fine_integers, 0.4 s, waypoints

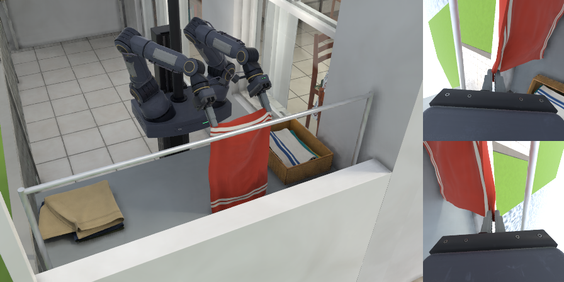R 634 -115 1240, 75 0 -66, 66 1 75, 6. L 633 112 1240, 76 0 -66, -66 -1 -76, 5. Base. Camera 1801 -671 2143, -72 34 -60, 43 90 0
63426,-11478,123984,17090,17259,7786,560,63341,11182,123991,-17215,17064,-7855,471,0,0,0

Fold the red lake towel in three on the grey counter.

59622,-11514,122456,17498,17689,7295,704,59521,11110,122457,-17742,17592,-7252,401,-2,-7,0
